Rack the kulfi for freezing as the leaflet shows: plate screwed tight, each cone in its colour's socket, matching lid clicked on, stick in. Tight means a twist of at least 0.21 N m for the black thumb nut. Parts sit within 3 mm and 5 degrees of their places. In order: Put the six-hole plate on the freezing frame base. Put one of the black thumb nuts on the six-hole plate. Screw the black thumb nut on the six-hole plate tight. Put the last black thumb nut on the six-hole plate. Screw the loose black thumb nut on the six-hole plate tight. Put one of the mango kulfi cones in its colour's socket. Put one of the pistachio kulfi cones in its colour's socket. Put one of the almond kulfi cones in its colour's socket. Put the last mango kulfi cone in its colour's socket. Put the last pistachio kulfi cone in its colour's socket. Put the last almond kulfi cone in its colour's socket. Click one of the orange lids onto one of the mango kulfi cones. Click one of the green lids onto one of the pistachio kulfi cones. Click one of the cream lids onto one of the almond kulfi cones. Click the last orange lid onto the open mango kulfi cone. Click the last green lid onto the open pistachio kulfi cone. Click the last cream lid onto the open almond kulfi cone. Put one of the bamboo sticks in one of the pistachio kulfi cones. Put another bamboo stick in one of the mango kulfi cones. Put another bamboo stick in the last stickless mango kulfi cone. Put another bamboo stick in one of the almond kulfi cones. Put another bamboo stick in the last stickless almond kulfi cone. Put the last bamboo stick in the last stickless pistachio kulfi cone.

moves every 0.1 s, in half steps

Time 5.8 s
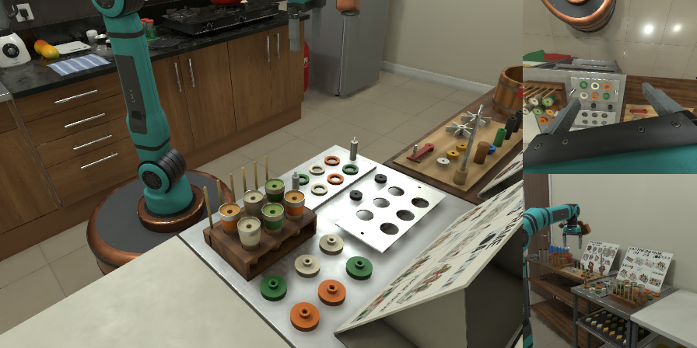C535 R521569489500600500551500586110

R498498501
E507510
E523535
E544569
E563599
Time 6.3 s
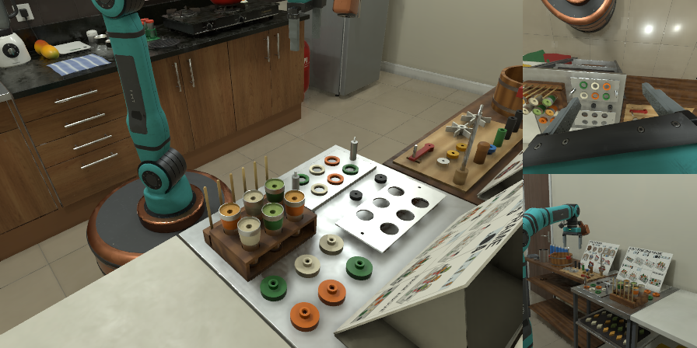C535 R521569489500600500551500586110

E572614
E570610
E555586
hold
hold
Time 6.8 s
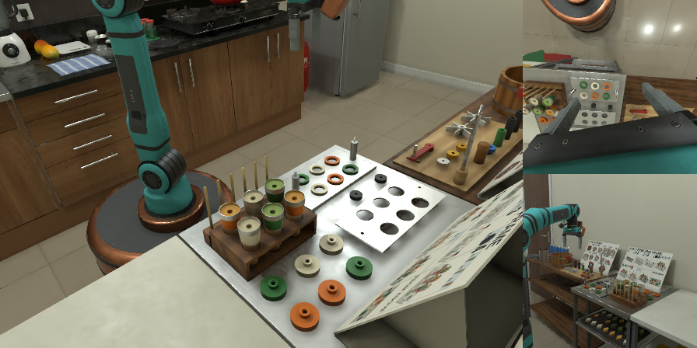C535 R521569489500600500551500586110

hold
hold
hold
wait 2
R501496495500490500496
R505496485500480500490
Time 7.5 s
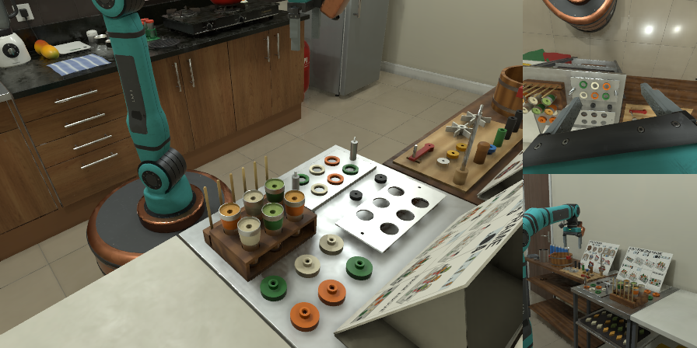C535 R522569488500600500548500587100

R519510464500470500500
R531530443500466500494
R543556422500464500500
R550572411500464500493
R554582403499462498500
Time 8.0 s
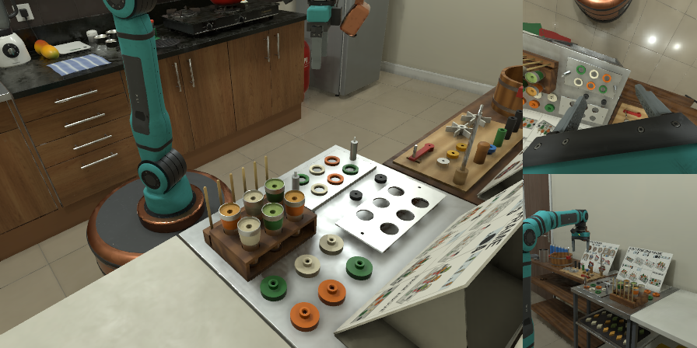C535 R530578474500600501525500597087

R555586401499458498493
R556586400500456498500
R555588398498456500493
R556588399498456500500
R556588401498454500493
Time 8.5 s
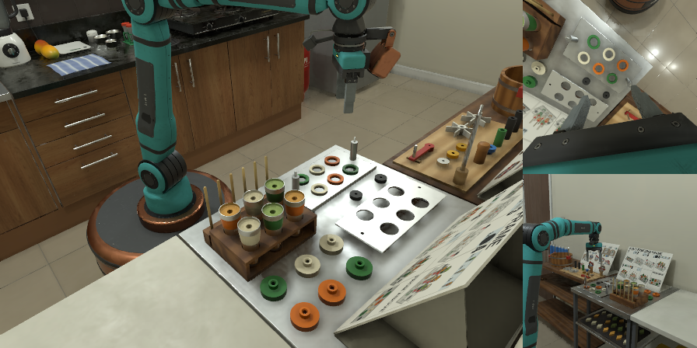C535 R543598452500600500492500600066

R555588401500454498500
R554586400500454498492
R556586401498454500500
R555588401498456499496
R557588403498460499500
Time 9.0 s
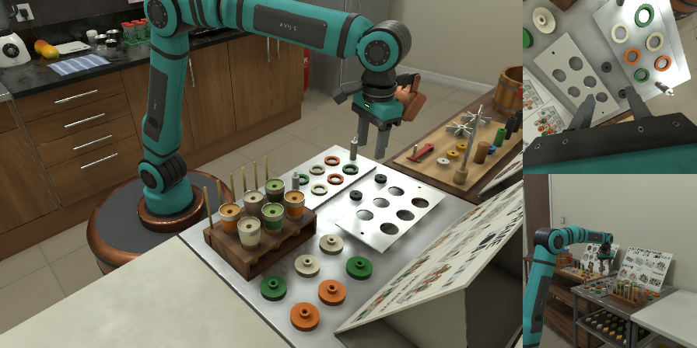C535 R555617430500600500458500591054

R554588403498466499494
R550582413498466499500
R541572427498468499500
R527554449500470500500
R516536470500474500500
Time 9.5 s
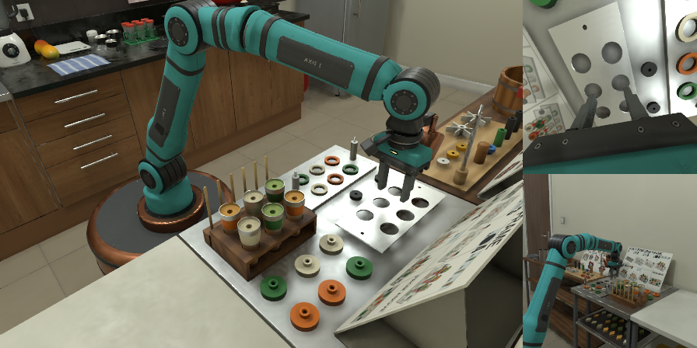C535 R565634414500600500438500578048

R507520488500482500500
R503506497498490499503
hold
R499498501500500500496
hold
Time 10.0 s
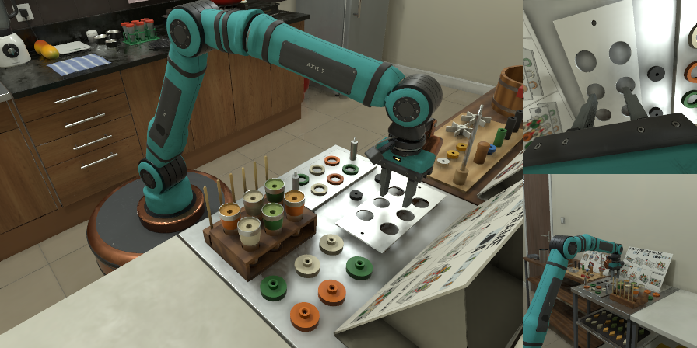C535 R565636413500600500433500574046

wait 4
R499496501
R497494503
hold
hold
hold
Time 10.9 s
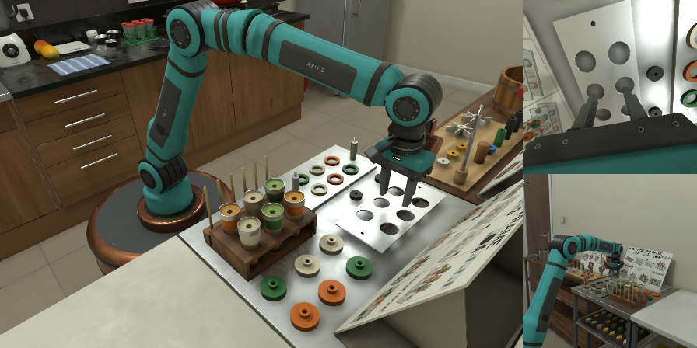C535 R565635413500600500433500574046

R499506501
R500516503
R500530503
R500538503
R499536501
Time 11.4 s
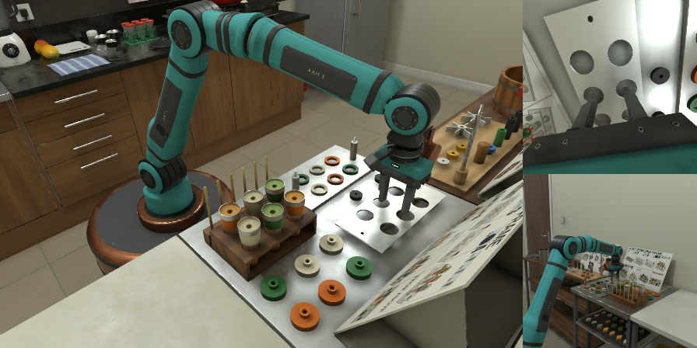C535 R565641413500600500433500574046

R499528501
R499516501
R499506501499500499460
R499500501499500499460
R499496501500500500467
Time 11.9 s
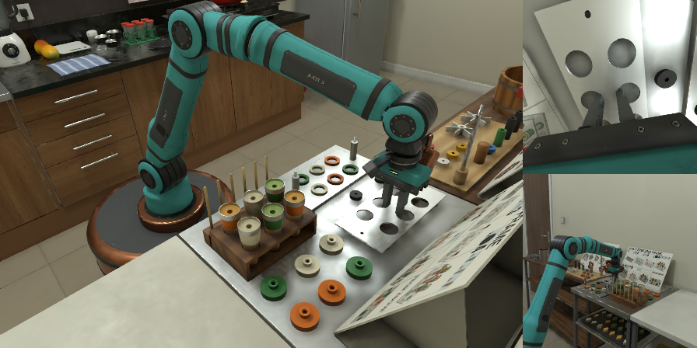C535 R565644413500600500433500574023

hold
hold
R499486501
R497472503
R488448513
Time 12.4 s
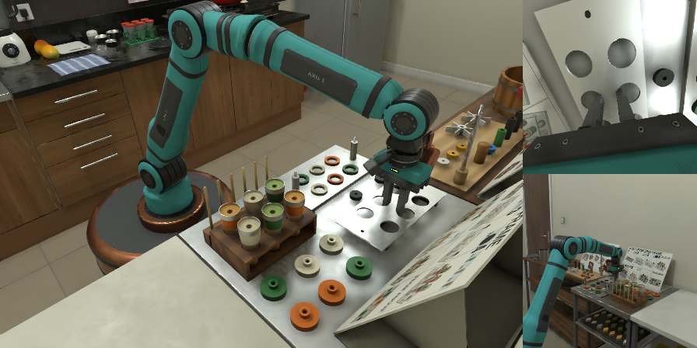C535 R565642413500600500433500574023

R476432527
R452424553
R432428576
R417438595
R410448602
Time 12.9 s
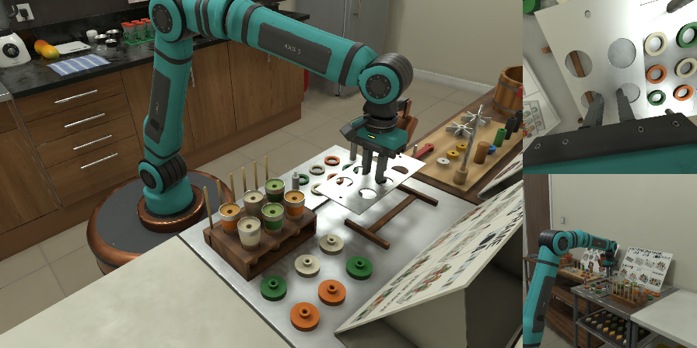C535 R553628427500600500433500574023

R408456605500498500500
R408462602
R415476596
R426490584
R447506557
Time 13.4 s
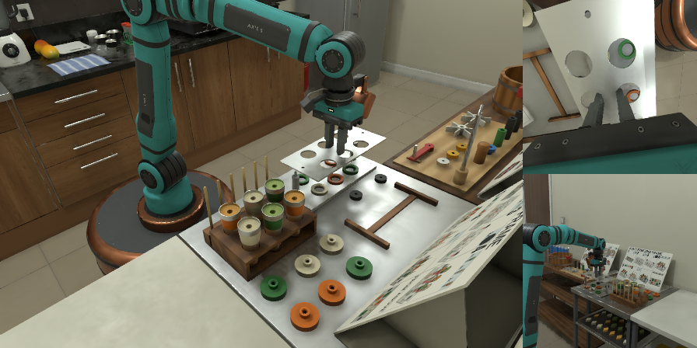C535 R535623448500600499433501574023

R468514535
R485512516
hold
hold
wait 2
R500502500
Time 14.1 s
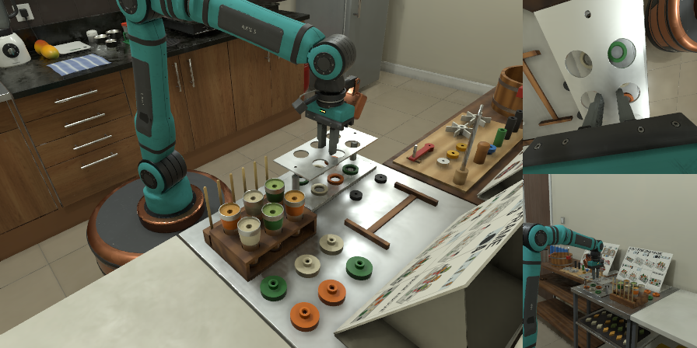C535 R532625451500600500432500574023

R500506500
R500510500
R499510501
R499510501
R499510501
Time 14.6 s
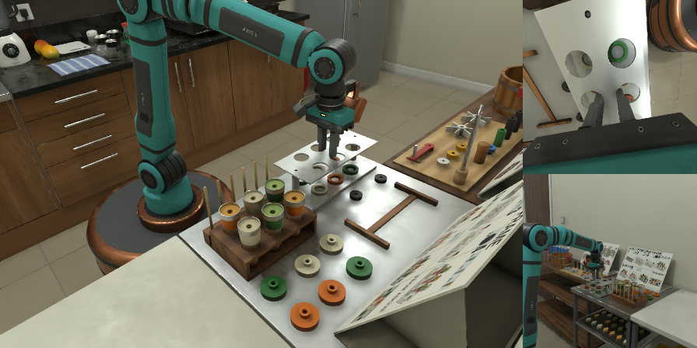C535 R532628450500600500432500574023

R499510501
R497510500
R497510500
R497508500
R499504501
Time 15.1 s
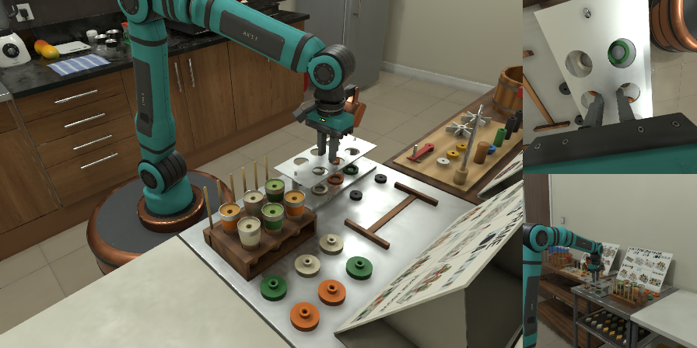C535 R532631450500600500432500574023

hold
hold
R499496501
hold
hold
hold
R497498500500500500521
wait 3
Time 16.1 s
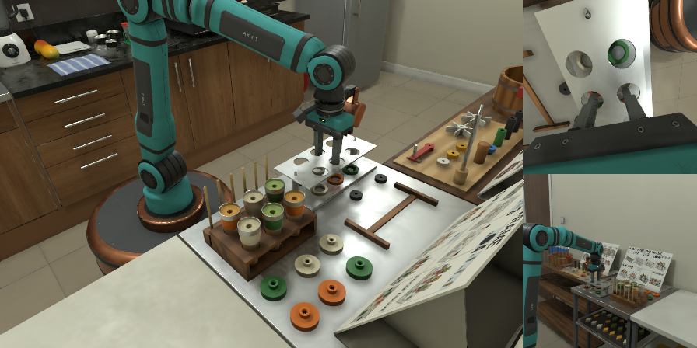C535 R532631450500600500432500574044

R499494501
R499484501
R499468501
R500442500
R508424500499504499500
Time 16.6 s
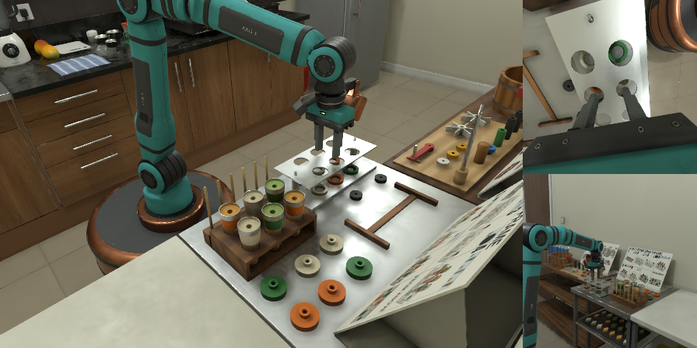C535 R532625450500600500433500574044

R527426497500514500500
R551446495500530500500
R584478488500550500500
R611500486500566500500
R629516483501576498500
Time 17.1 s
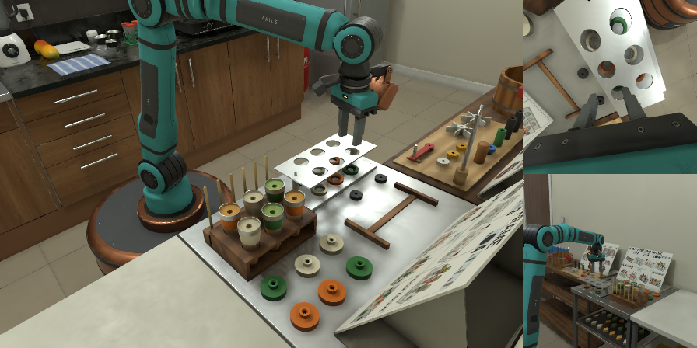C535 R548617448500600500459500591044

R628524484501574498500
R604540486501560498500
R574558492500542500500
R541578497498524498500
R516584500
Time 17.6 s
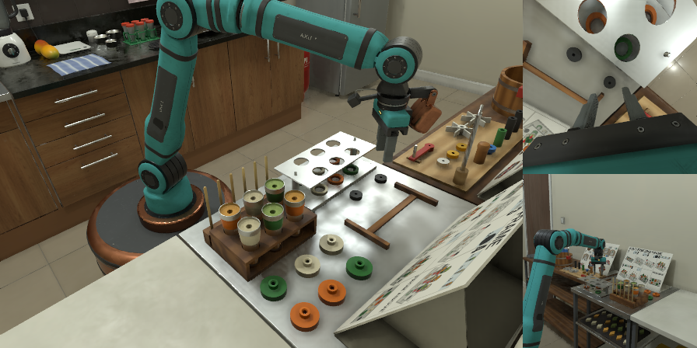C535 R567629446500600500494500600044

R502570500
R498546500500500500500
R498522500
R498508500
hold
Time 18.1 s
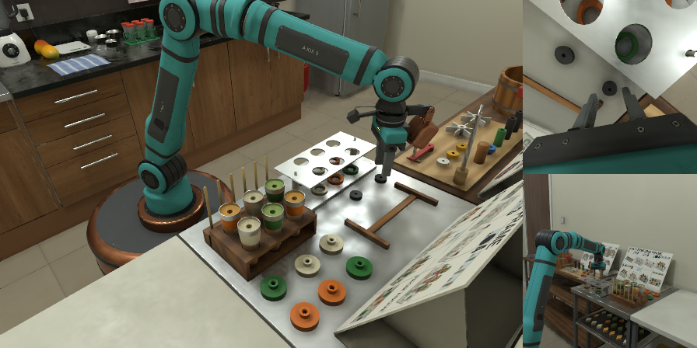C535 R567637446500600500495500600044

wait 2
R498506500
R498514500
R498526500
R500534500
R500534500
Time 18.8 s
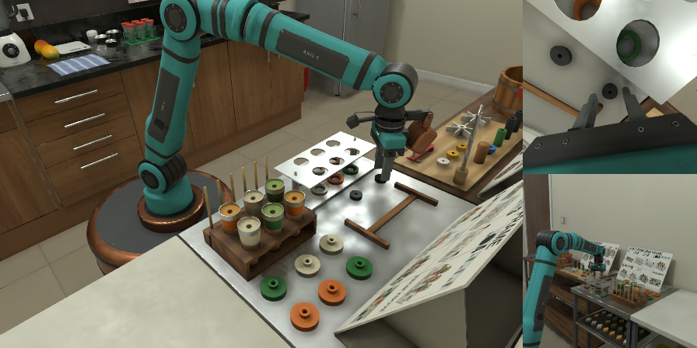C535 R567642446500600500495500600044

R498526500
R498514500
R498506500500500498460
R498500502500500498460
R498498502500500500460
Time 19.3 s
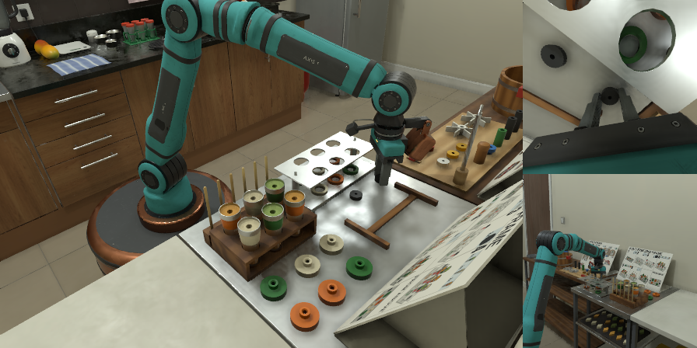C535 R567646446500600500495500600029

hold
R500496500
R498484500
R498468500
R498436500
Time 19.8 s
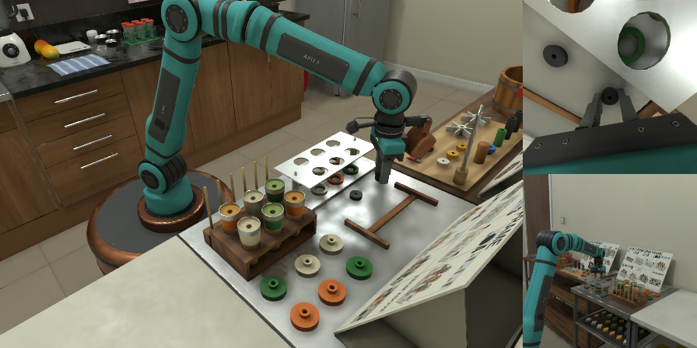C535 R567644446500600500495500600029

R498412502
R494402508500492500500
R489408515500480500500
R487432521500452500500
R485458525500426500500
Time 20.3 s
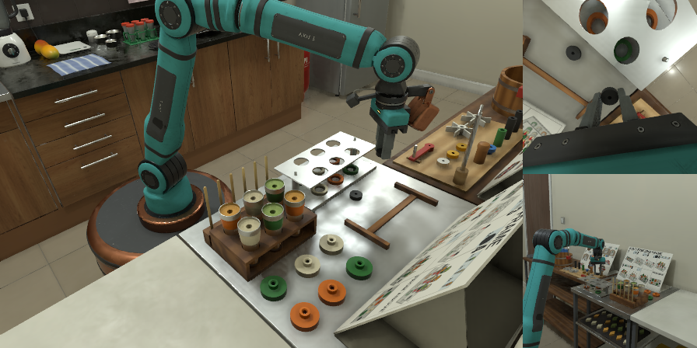C535 R566626448500600500483500599029

R483476525500408500500
R483482528500402500500
R480486533500400500500
R479488534500398500500
R479488535500398500500
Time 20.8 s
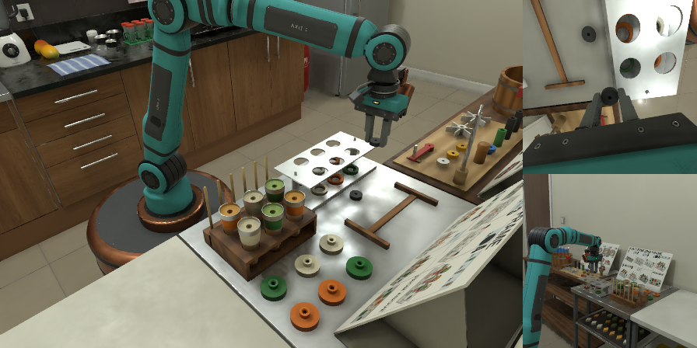C535 R562622454501600500422501562029

R479486535501400502500
R480488534501400502500
R481488533501400502500
R479488535500398500500
R478490535500398500500
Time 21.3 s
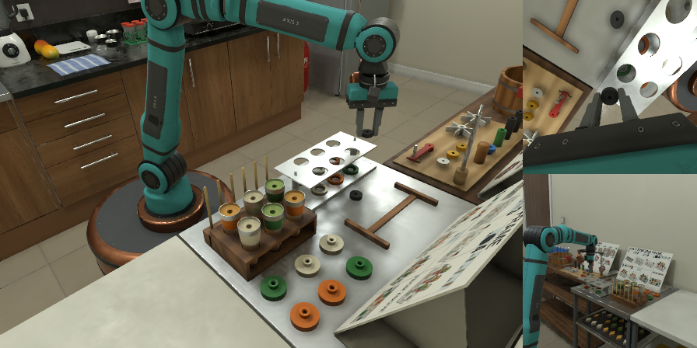C535 R558620461500600500400500491029

R479492534500400500500
R482496531500402500500
R484502528500406500500
R484512526500416500500
R486520520500444500500
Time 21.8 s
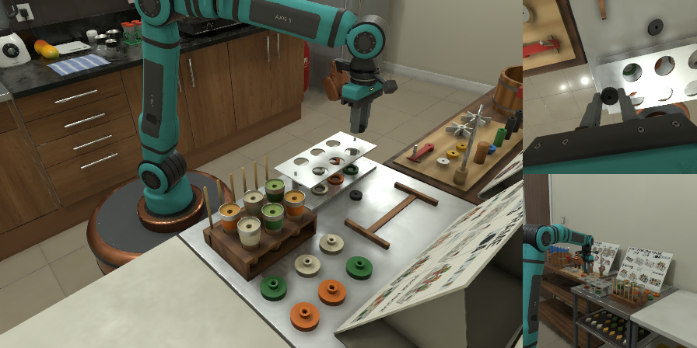C535 R555620468500600500431500427029

R491524514
R495520507
hold
hold
R496498501500500500500
hold
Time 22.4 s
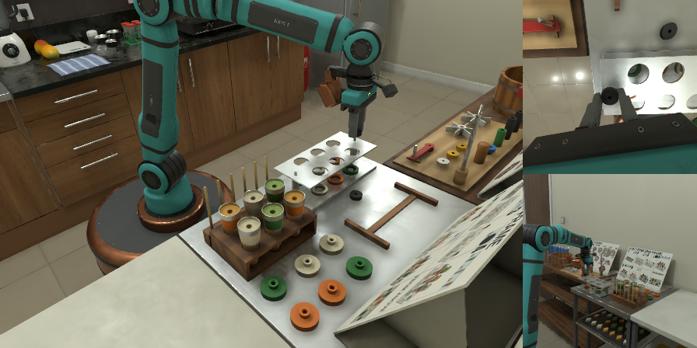C535 R554624470500600500440500420029

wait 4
R496498501
hold
R496498501500504500500
R497498502500526500500
R498498501500552500500
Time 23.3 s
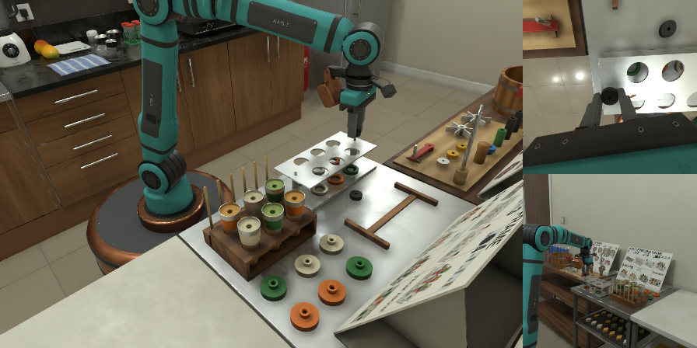C535 R553624470500600500437500422029

R498498501500576500500
R497498500500586500500
R497498500500590500500
R497498501500592500500
R498498499501592498500
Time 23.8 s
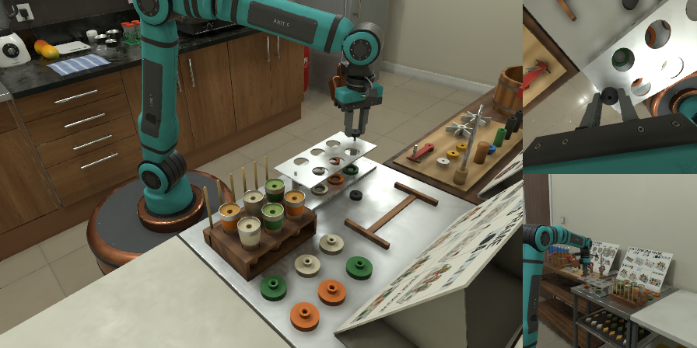C535 R553624470500600500404500474029

R498498499501592498500
R498498500500592498500
R498498500500592500500
R498498500500592500500
R498498501500592500500
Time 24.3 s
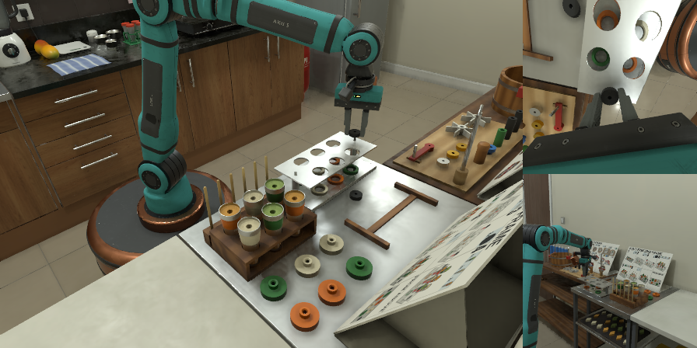C535 R553625470500600500409500542029

R498498501500592500500
R498500501500592500500
R498500501500592500500
R497502500499594499500
R497502501498594499500
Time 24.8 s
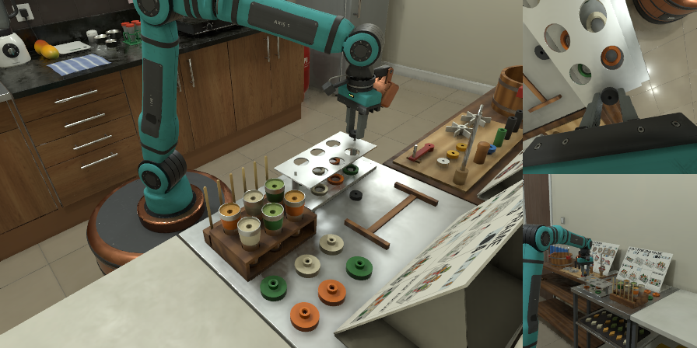C535 R553625470500600500457500590029

R498502499501592498500
R498502499501592498500
R498504500500592500500
R498504500500592500500
R498504500500592500500
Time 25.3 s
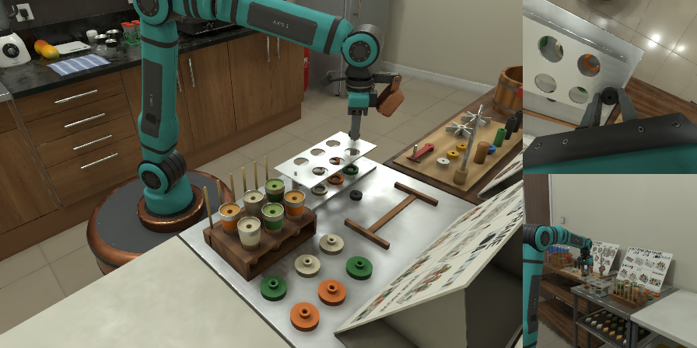C535 R553625470500600500526500597029

R498504501500592500500
R498506501500592500500
R498506501500592500500
R497506500500594500500
R499506499501594501500
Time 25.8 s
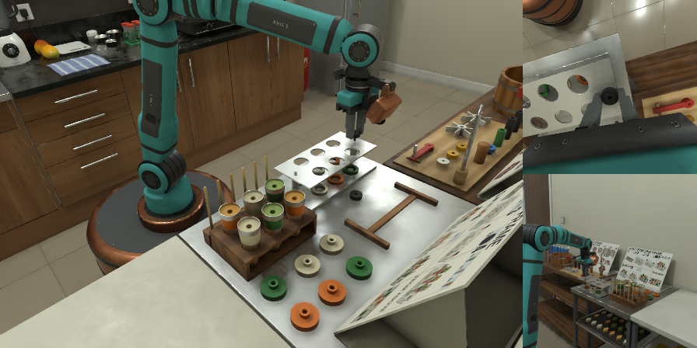C535 R553625470501600500582499558029

R498506499500592503500
R498506499499592502500
R498508499500592500500
R498508500500592500500
R498508500500592500500
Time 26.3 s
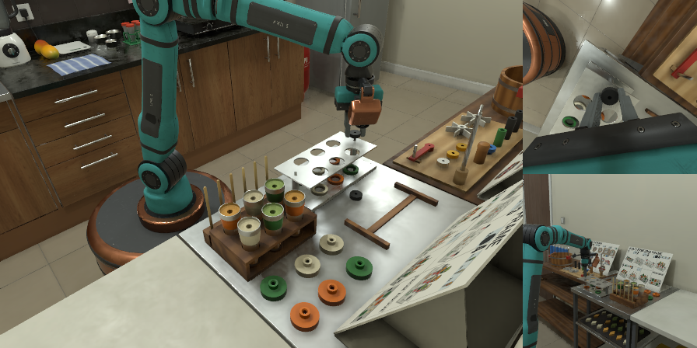C535 R553625470501600500600499492029

R498510500500594502500
R498510500500594502500
R496510501503592501500
R497510502502592499500
R497508502502592499500
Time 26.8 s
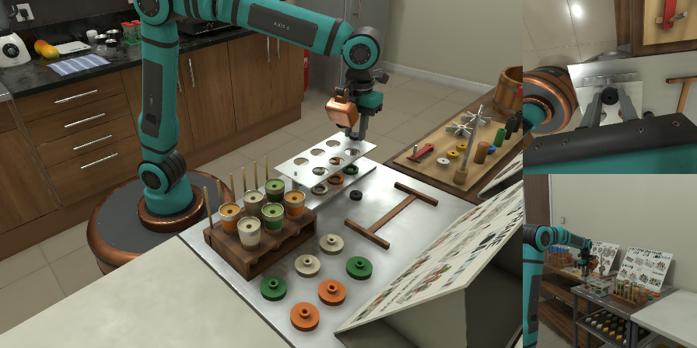C535 R553627469501600500571499429029

R497502503501592501500
R498508503502592501500
R496512503502592501500
R497518503502588501500
R497520503502574500500
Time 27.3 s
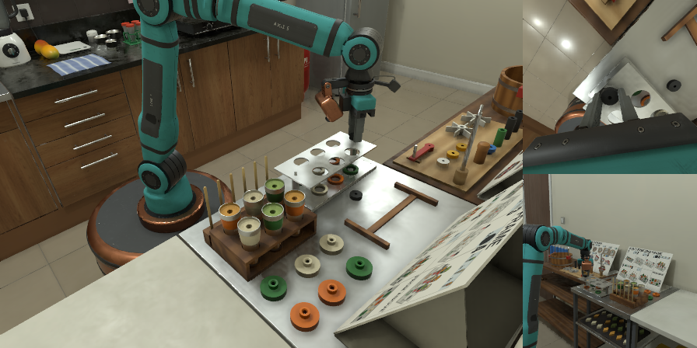C535 R553627470501600499509499400029

R498520504502546500500
hold
hold
hold
hold
R498510502
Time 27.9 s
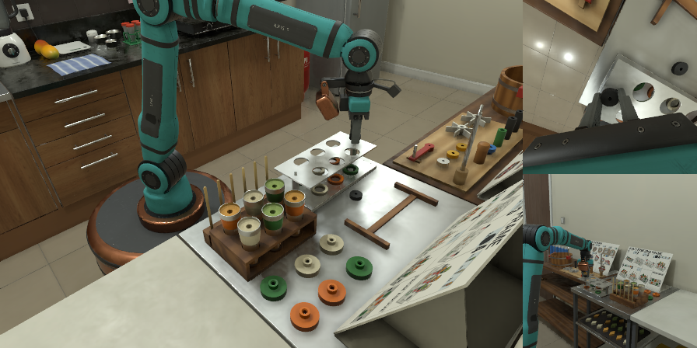C535 R553628470501600500489500401029

R498508502500500502514
R498504502500500502513
R498500502
R498492502
R496490502500494500500
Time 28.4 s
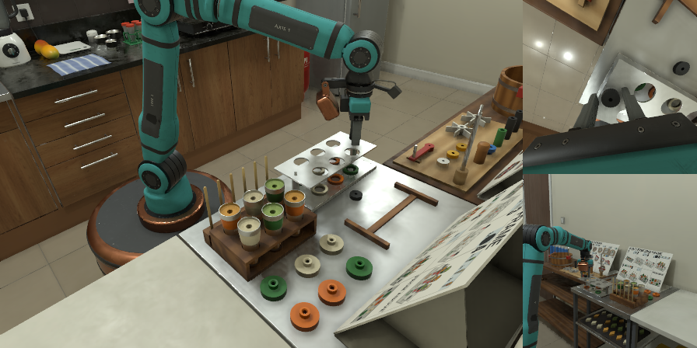C535 R553629470500600500489500401042

R496488500500470500500
R498490500500440500500
R498494500500406500500
R498496500500382500500
R498496500500368500500
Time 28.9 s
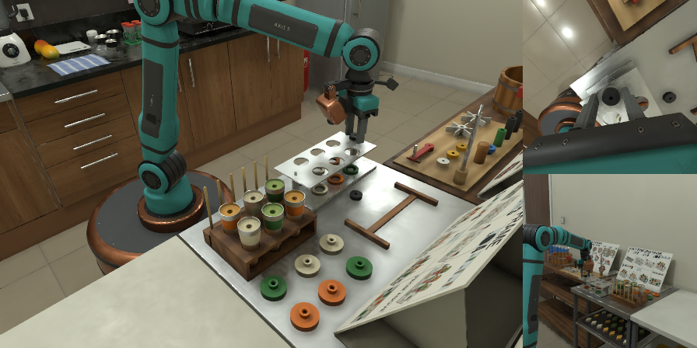C535 R553628470500600500546500411042

R498496499500362500500
R500498500500362500500
R499498501500362500500
R498498501499362498500
R498496501499362498500
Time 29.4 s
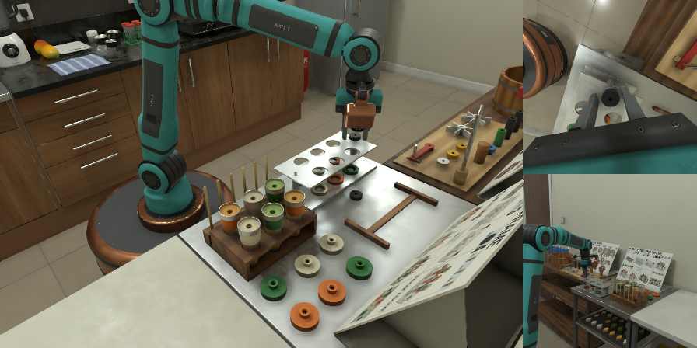C535 R553628470500600500600500494042

R498496500500362500500
R498498500500362500500
R498498499500362500500
R498498499500362500500
R497496500500362500500
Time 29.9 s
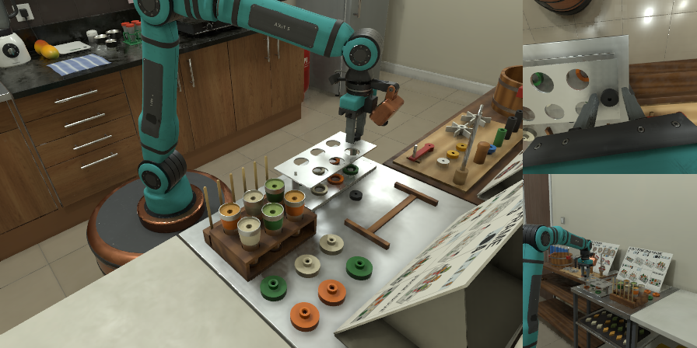C535 R553628470500600500555500583042

R497498500500362500500
R497498499500362500500
R498498501500364500500
R498498500500364500500
R498496500500362500500
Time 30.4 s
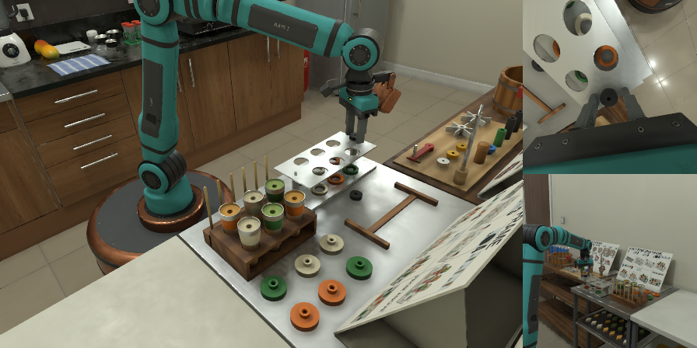C535 R553628470500600499457501590042

R498496499500362500500
R497498501502362501500
R497498500501362501500
R498498501500362500500
R498496501500362500500
